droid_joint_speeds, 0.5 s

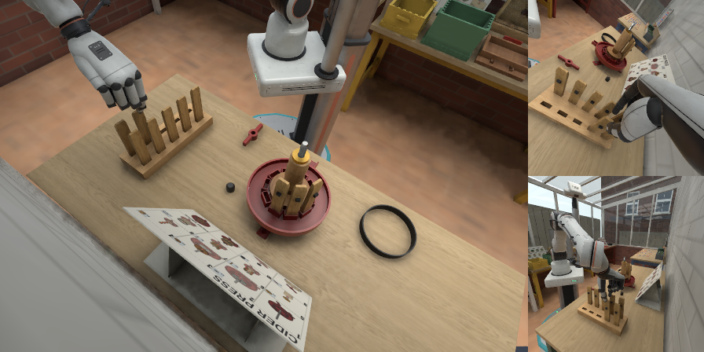R joints -19 41 71 1 104 -154, 579 297 205, 0 0 -100, -68 74 0, 10, tips 21 44 177, 22 89 178, 9 62 106, -14 57 93, -30 55 84. Torso joints 512. Base. Camera 383 941 783, -18 -51 -84, -98 20 8

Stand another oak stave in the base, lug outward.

[0.00, 0.02, 0.01, 0.02, -0.03, 0.00, 0.92, 0.000, 0.000, 0.000, 0.000, 0.000, 0.000, 0.000, 0.000, 0.000, 0.000, 0.000, 0.000, 0.000, 0.000, 0.000, 0.000, 0.000, 0.000, 0.000]
